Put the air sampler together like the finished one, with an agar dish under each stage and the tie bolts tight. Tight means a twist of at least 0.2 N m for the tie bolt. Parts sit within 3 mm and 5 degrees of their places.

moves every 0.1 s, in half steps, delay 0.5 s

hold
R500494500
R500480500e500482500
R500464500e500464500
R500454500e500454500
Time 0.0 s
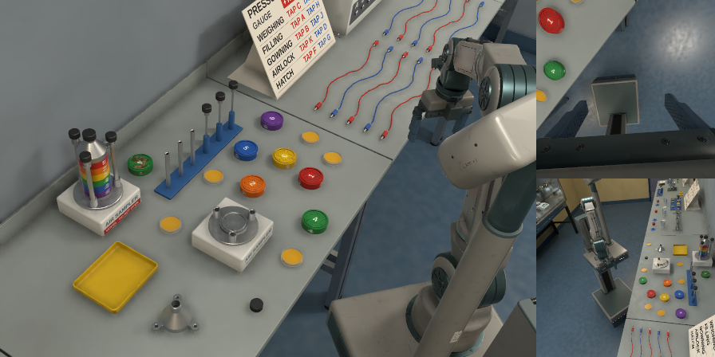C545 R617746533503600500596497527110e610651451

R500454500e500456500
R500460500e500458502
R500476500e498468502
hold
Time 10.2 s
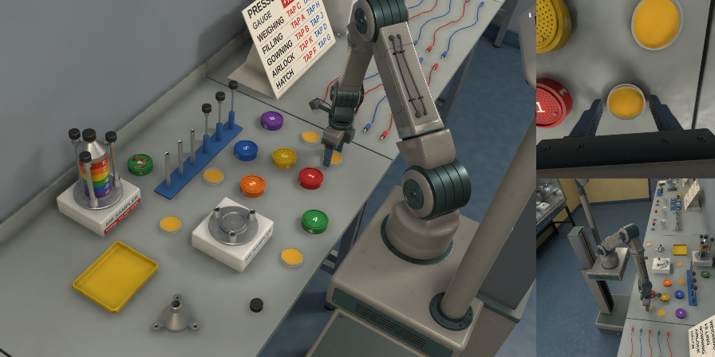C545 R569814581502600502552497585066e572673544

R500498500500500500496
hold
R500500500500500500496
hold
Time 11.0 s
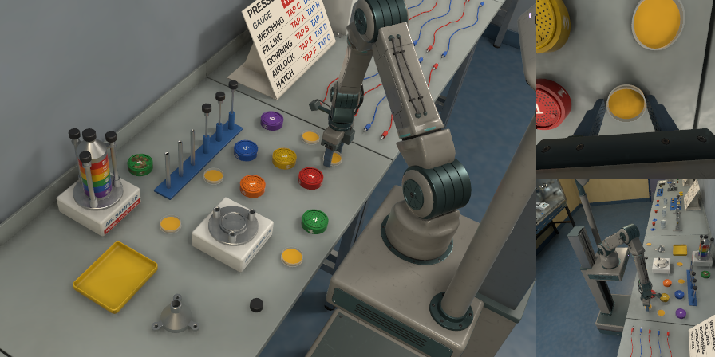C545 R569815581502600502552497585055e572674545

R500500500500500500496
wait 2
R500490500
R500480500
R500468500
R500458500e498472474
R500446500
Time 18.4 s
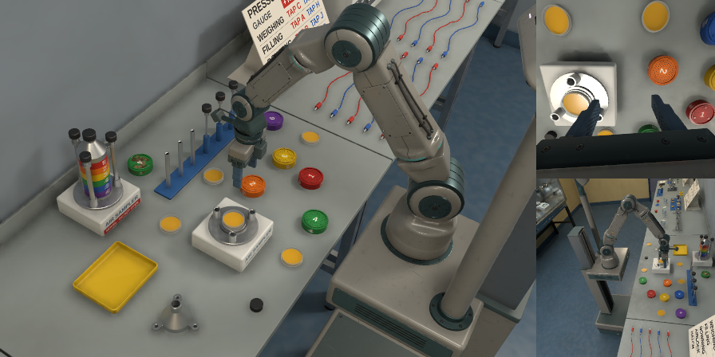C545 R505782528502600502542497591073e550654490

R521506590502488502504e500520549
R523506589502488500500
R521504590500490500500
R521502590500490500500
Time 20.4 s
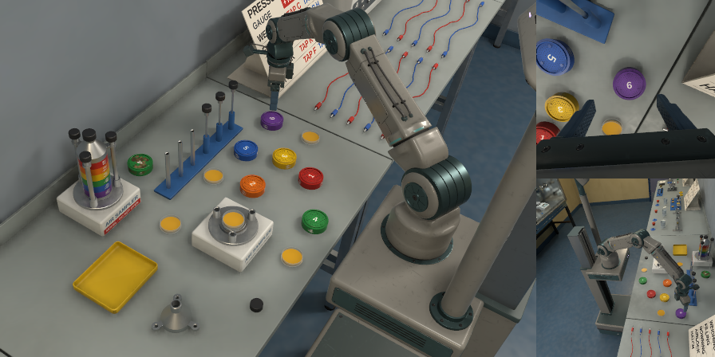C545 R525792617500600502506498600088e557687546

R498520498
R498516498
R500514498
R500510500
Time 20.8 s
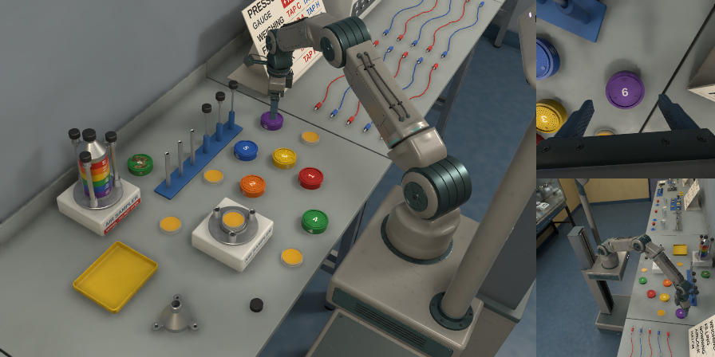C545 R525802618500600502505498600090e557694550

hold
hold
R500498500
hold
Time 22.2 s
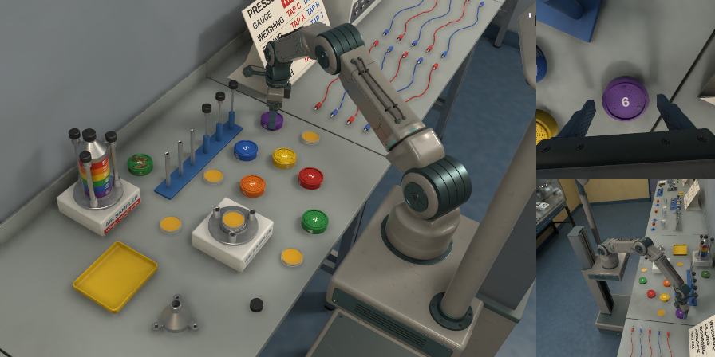C545 R525810617500600503505497600088e555700551

hold
R500500500
R500500500500500500495
hold
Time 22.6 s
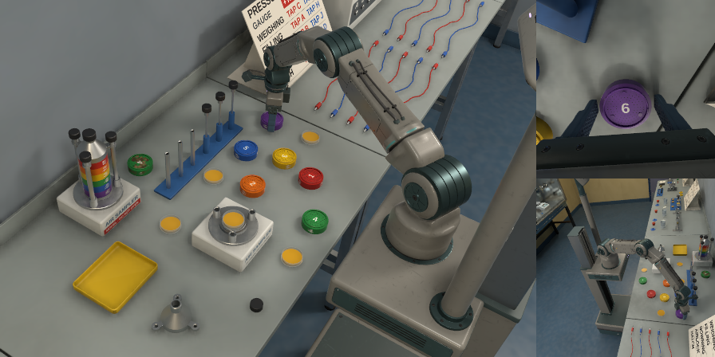C545 R525814618500600503505497600080e554702552

R500500500500500500495
hold
R500500500500500500495
hold
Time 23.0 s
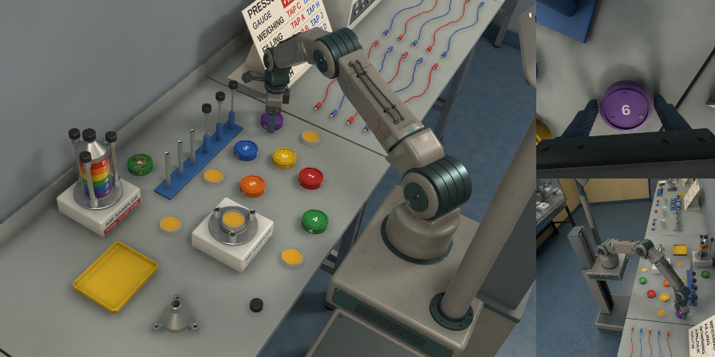C545 R525815618500600503505497600075e554703552

R500500500500500500495
R500500500500500500504
hold
hold
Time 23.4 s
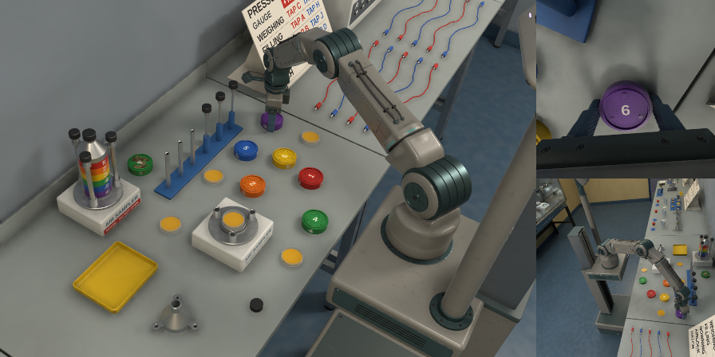C545 R525815618500600503505497600070e554703552

R500490500
R500478500
R500466500
R500458500
R500444500
R500434498
R499422492
R495420483500502498500
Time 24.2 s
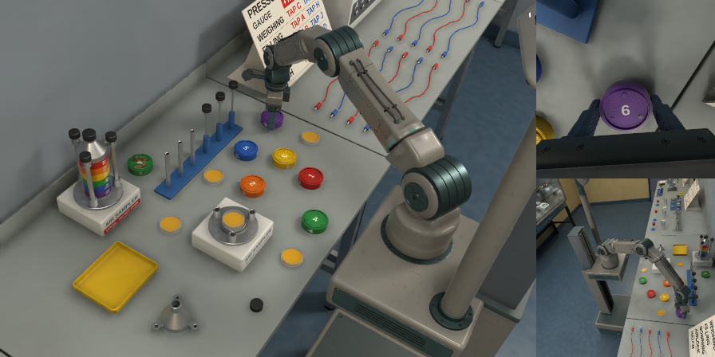C545 R525812618500600503505497600070e555702551

R491430457500506498500
R487450431500508500500
R482470416500510500500
R481484412498510500500
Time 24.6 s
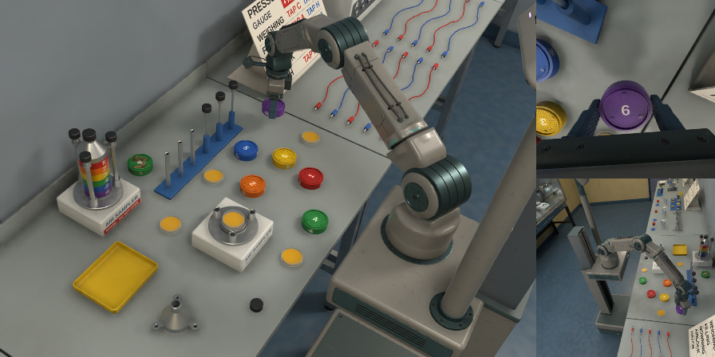C545 R525800617500600503505497600070e556694549

R479494410498510498500
R479496410500512500500
R479496410500512500500
R481494410498510500500
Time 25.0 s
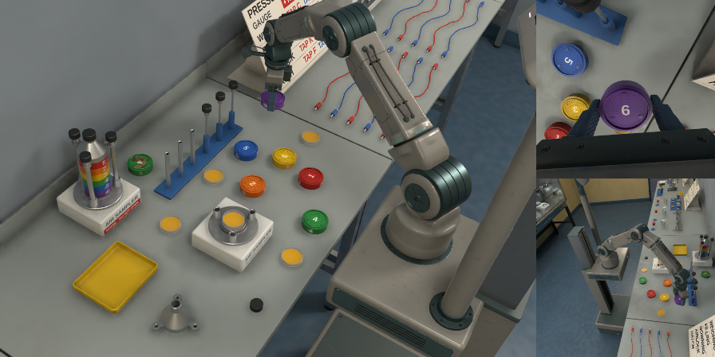C545 R522787607501600503510497599070e556681541

R481494412498510500500
R481494412500510500500
R479494410500510498500e486474439
R479496410500512498500
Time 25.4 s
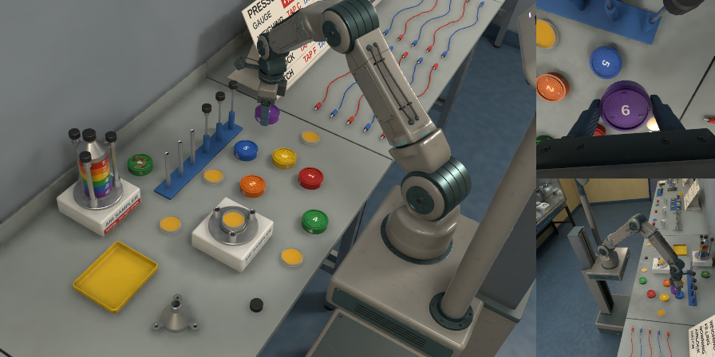C545 R518785588501600503518497598070e553671529

R477496409500512500500
R479494410500510500500
R479494410498510500500
R479494410498510500500
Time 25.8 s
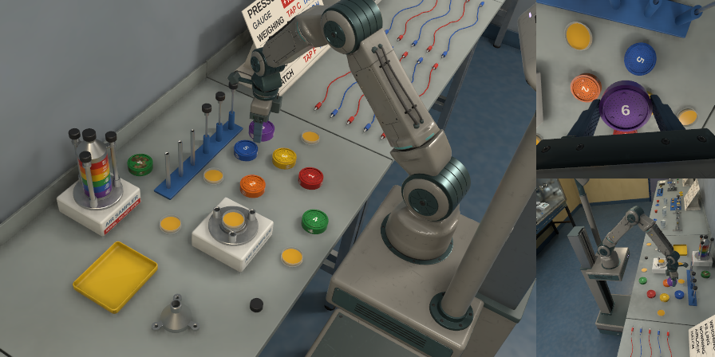C545 R514784569501600503526497597070e552663518

R479496410500510500500
R479494410500510500500
R481494410500510500500
R484494413498510500500
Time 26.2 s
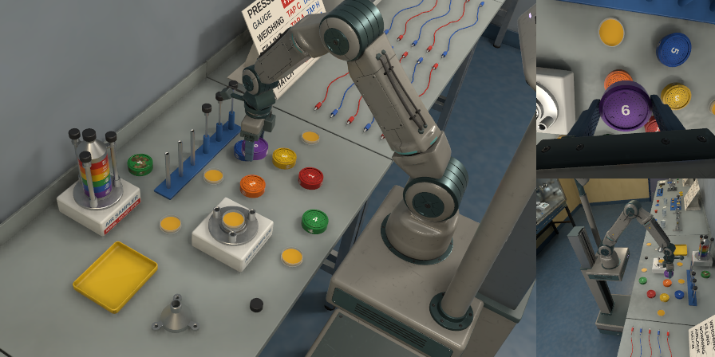C545 R509783550502600503533497594070e549658506

R485496419498510500500
R482496426500510500500
R483498432500508500500
R488502437500508500500
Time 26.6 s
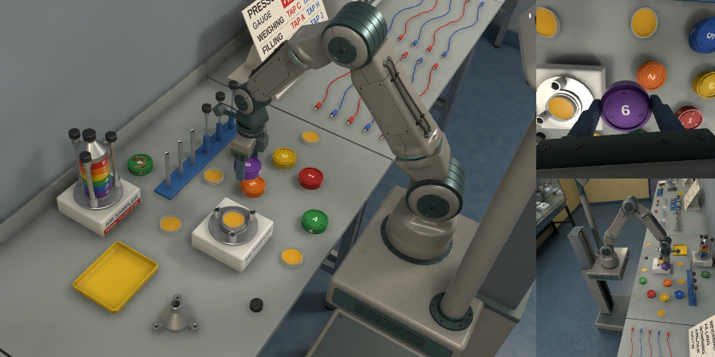C545 R505782530502600503541497591070e549655494

R489510445500506500500e490504465
R490518453498504500500
R493526467498504500500
R495530481
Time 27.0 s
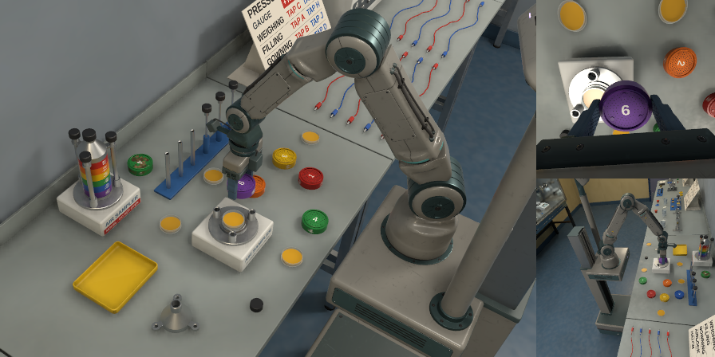C545 R501781514502600502547497588070e549653484

R499528492
R499522496
R502518500
R502514500
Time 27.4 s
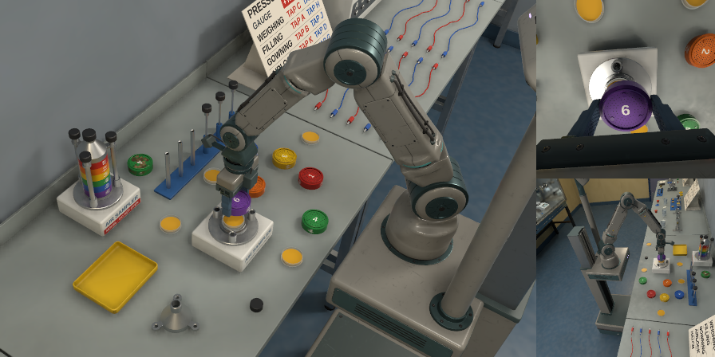C545 R499784502502600502551497586070e548653478

R500508500
hold
hold
hold
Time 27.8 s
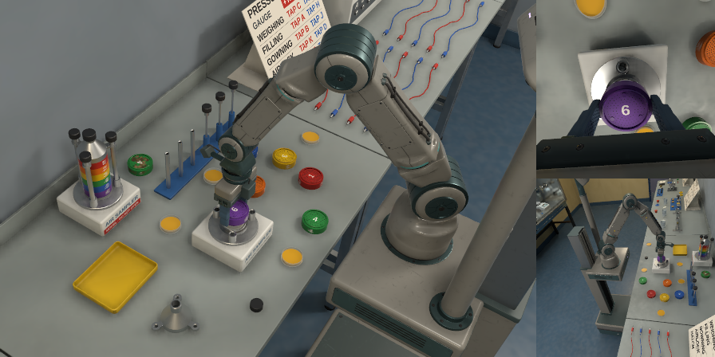C545 R499790501502600502552498586070e544656477

R498504502502502500500
R498508502
R498510500
R500510500
R500512500
R500512500500502500500
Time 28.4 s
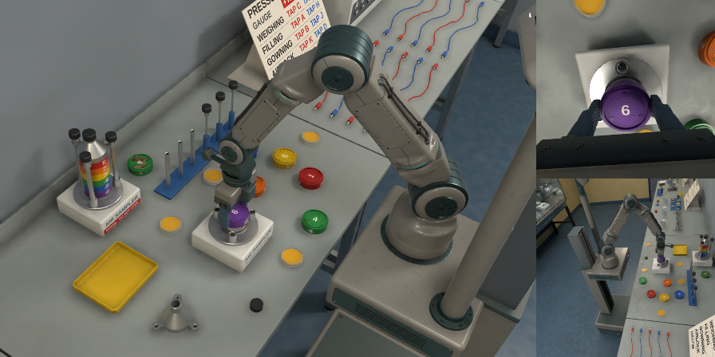C545 R499792501502600502552498586070e542657478

R500510500
R500508502
hold
hold
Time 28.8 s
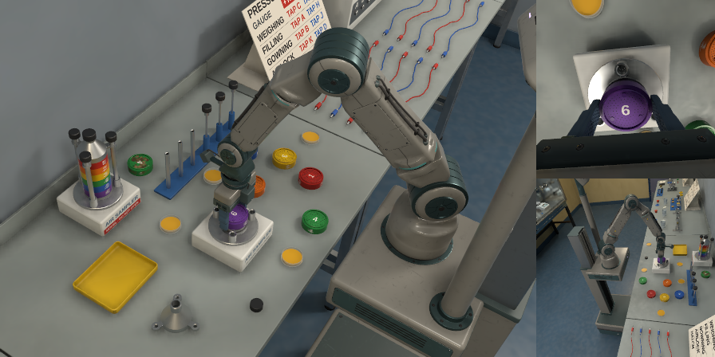C545 R498794501502600502553497585070e541659478

hold
R500500500
hold
hold
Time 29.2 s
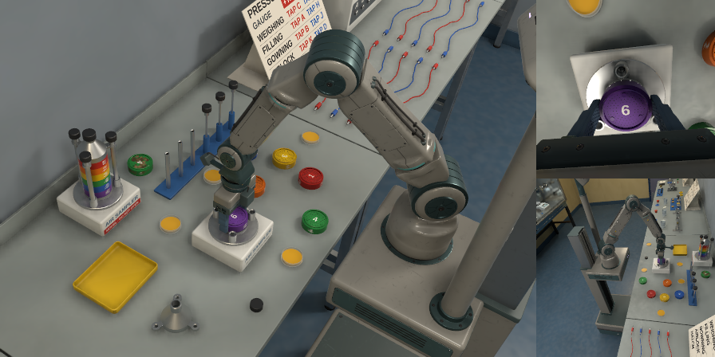C545 R498796501502600502553497585070e539660478

R502500500500500500514
R502500500500500500509
hold
R500500500
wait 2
R500490500
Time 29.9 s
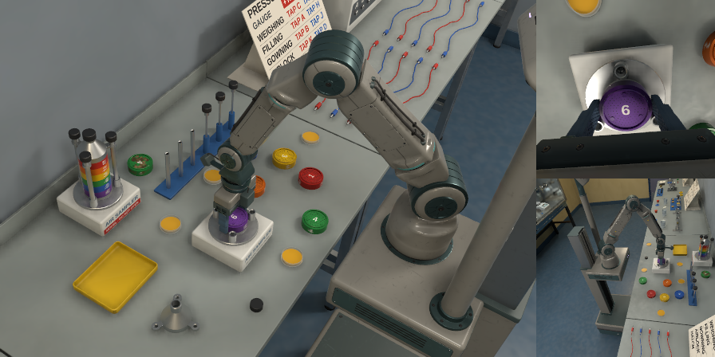C545 R499796501502600502553497585082e539660478

R500480500
R498468500
R494460501
R483452505
R469452509500500500503
R444466515
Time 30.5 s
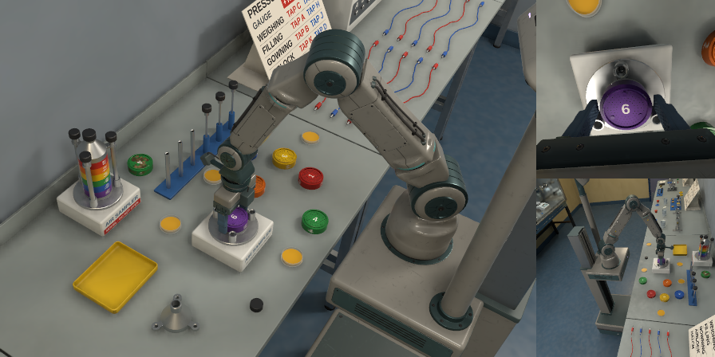C545 R498795501502600502553497585079e540660478

R422484519500498500494
R412498523
R409504523
R409506525
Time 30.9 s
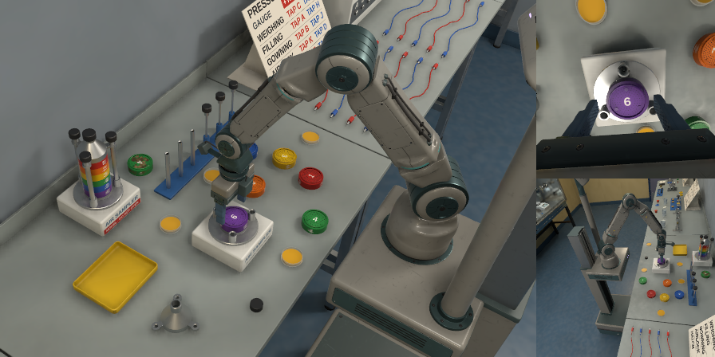C545 R496786501502600502553497585079e544656477

R412512523
R426526520e451560508
R440540516500498500503
R461552508
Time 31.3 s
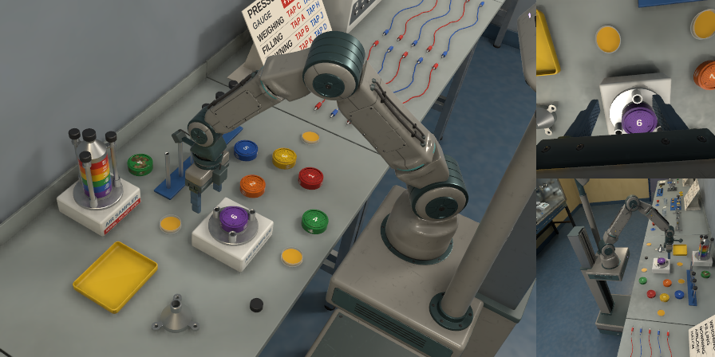C545 R480783506502600502552497585075e539660477

R479558506500500502496
R494556503
R498550500
R500544500
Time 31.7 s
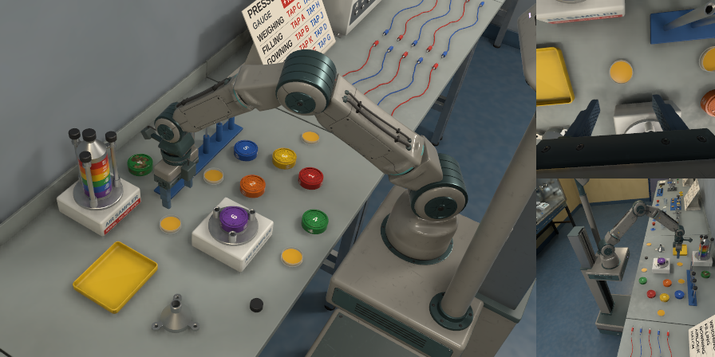C545 R463787510503600502552497585075e529672480

R502538500
R502528500
R502520500
R500516500
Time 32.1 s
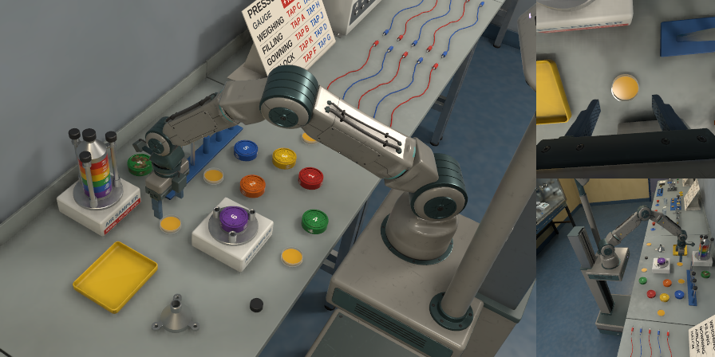C545 R458799511502600502552497585074e522682481

R500516500
hold
hold
hold
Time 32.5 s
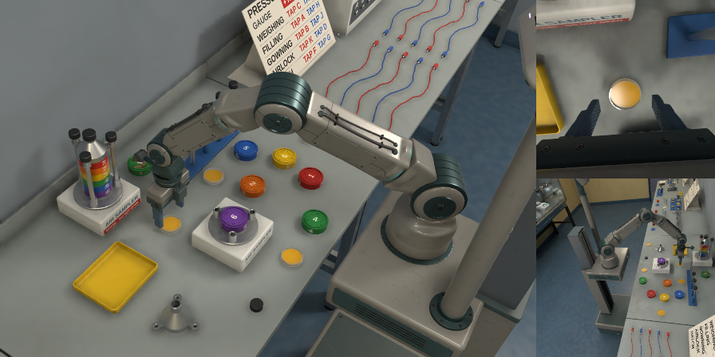C545 R459806511502600502552497585074e519687482

hold
R500508500500500500496
R500518500
R502524500500500500497
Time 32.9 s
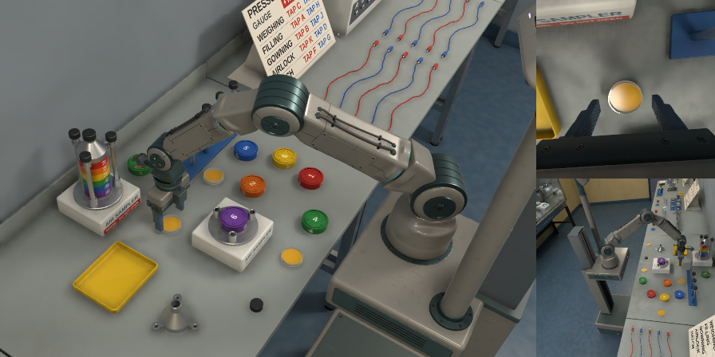C545 R458809511502600502552497585074e518689483

R500522500
R500518500
R500514500
R500508500
hold
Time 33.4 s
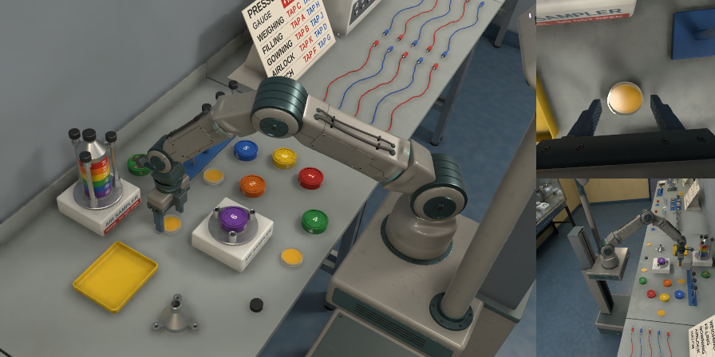C545 R459811511502600502552497585066e518690483

R500500500500500500503
R502500500500500500496
R502500500500500500496
R500500500500500500496
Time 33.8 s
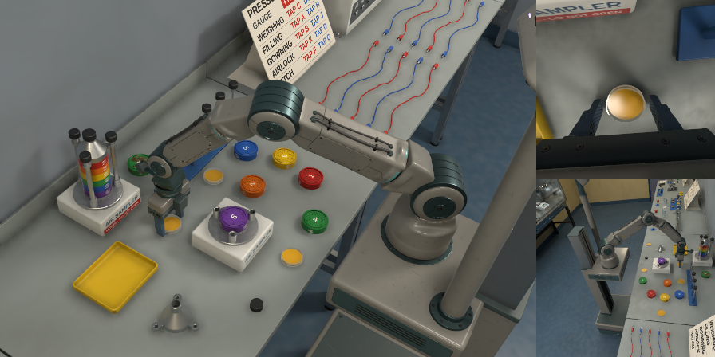C545 R459815511502600502552497585067e517693483

R500500500500500500496
R500500500500500500496
R500498500500500500496
R500498500500500500496
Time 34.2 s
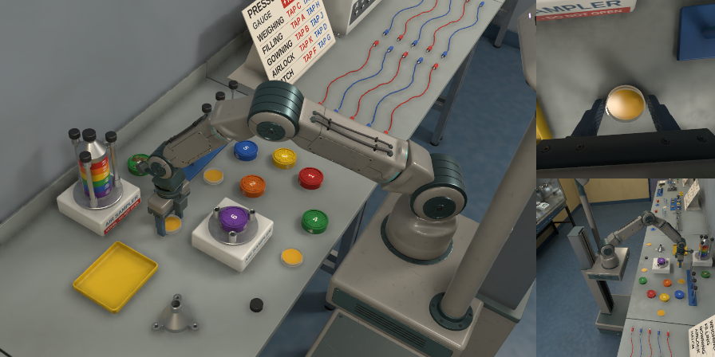C545 R459815511502600503552497585065e517693483

R500500500500500500496
R500500500500500500496
R500500500500500500496
hold
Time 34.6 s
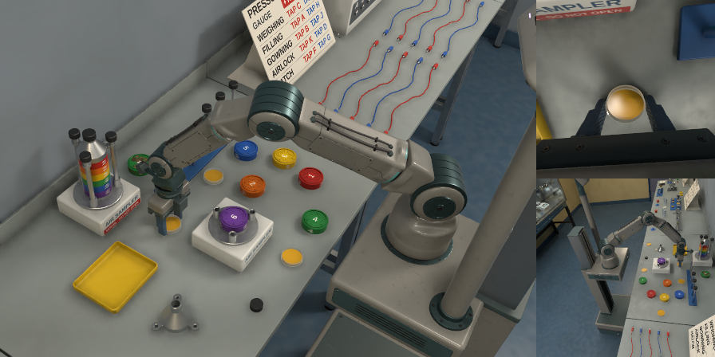C545 R459815511502600502552497585055e517693483

hold
hold
hold
R500490502
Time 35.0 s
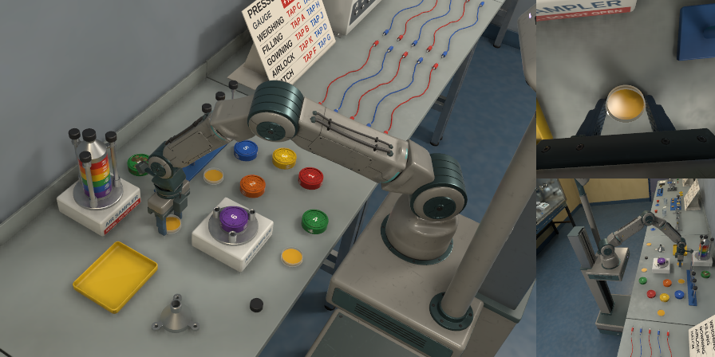C545 R459815511502600503552497585054e517693483

R500480502
R500466502
R502458500
R502448500
R502438500
R500422500
R502412500
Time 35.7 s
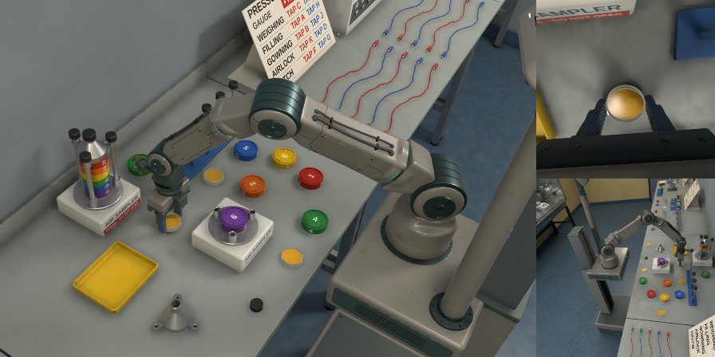C545 R459812511502600503552497585054e517692483

R516410497
R533418491
R560444484e547438480
R582474478
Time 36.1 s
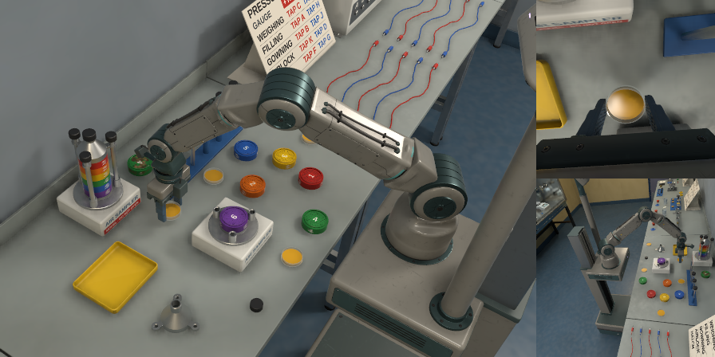C545 R459800511502600503552497585054e521684482

R588492477
R582498478
R576502481
R570502482
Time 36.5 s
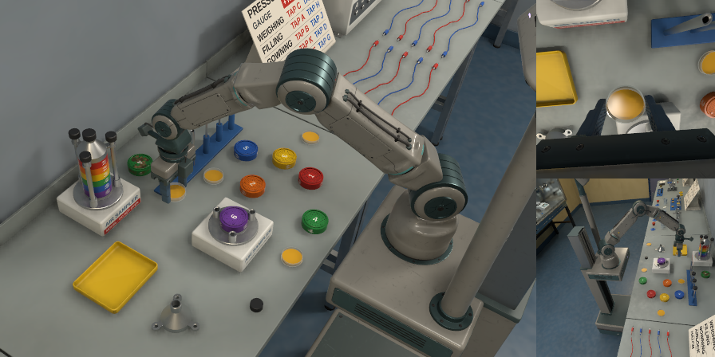C545 R464782510501600503552497585054e529672480

R562502484
R556504485
R545512489
R535518490
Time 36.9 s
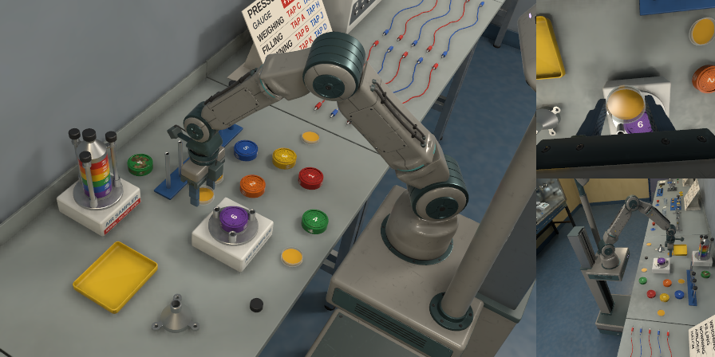C545 R481781505501600503552497585054e539660477

R523522494
R512522498
R504522501
R502518500
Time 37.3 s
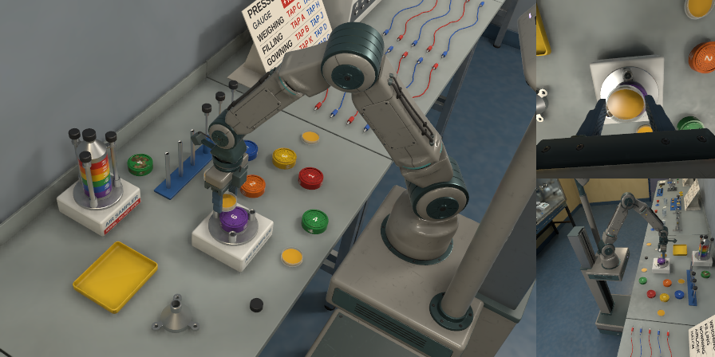C545 R494781502502600503552497585054e546655476

R500510500
R500502500
hold
hold
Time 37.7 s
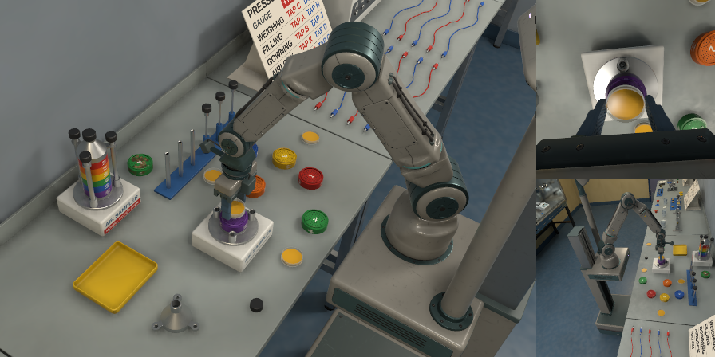C545 R499786501502600503552497585054e546654476

R500504500
R500508500
R500510500
R502512502498500500500
R502510502
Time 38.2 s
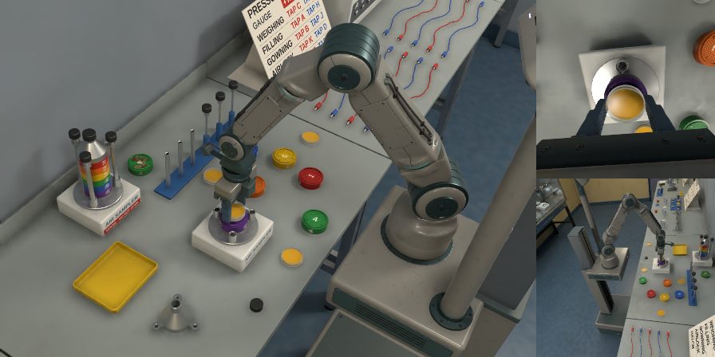C545 R499788501502600503552497585054e545656477

R500508500
hold
hold
hold
